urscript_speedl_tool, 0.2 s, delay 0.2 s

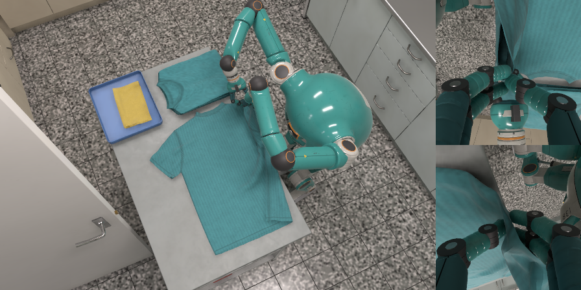R 108 1731 979, 33 86 -39, 94 -25 24, 0, tips 0 -7 143, 12 9 145, -12 8 145. L 137 1576 894, -3 98 22, -91 7 -41, 0, tips 0 5 143, 12 -5 145, -12 -6 146. Base. Camera 1794, -1 92 40, 100 1 0

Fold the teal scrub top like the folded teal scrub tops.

speedl(in_tool([-0.001, -0.010, -0.002, -0.05, 0.03, -0.01]), a=5) # right
rq_move(255) # right
set_thumb([0.000, 0.000, 0.000]) # right
set_index([0.000, 0.000, 0.000]) # right
set_middle([0.000, 0.000, 0.000]) # right
speedl(in_tool([0.000, 0.038, 0.013, 0.04, -0.02, -0.01]), a=5) # left
rq_move(255) # left
set_thumb([0.000, 0.000, 0.000]) # left
set_index([0.000, 0.000, 0.000]) # left
set_middle([0.000, 0.000, 0.000]) # left
set_base([0.000, 0.000, 0.00])
